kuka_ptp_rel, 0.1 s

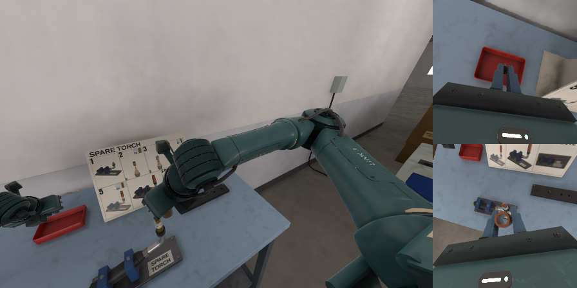R joints 101 32 -89 131 -112 75 70, 393 -9 274, 49 33 -81, 55 -83 -1, 26. L joints 75 48 -89 69 -126 47 51, 672 386 102, 62 14 -77, 24 -97 1, 8. Torso joints 453. Base. Camera 114 -35 569, 82 -34 -46, -39 -92 0

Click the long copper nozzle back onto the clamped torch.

R: PTP_REL {A1 -0.06, A2 -0.06, A3 0.03, A4 -0.02, A5 -0.03, A6 -0.08, A7 -0.07}
R: GRIP(0.4)
L: GRIP(5.5)
